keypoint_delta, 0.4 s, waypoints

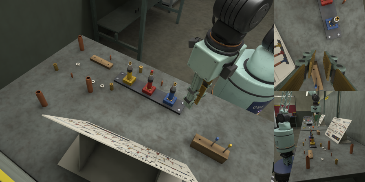R 230 519 408, -2 100 2, 81 0 59, 25. Base. Camera 699, 5 76 65, 100 -6 0

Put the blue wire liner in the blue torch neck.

R574518407502501490508501498 B500500500
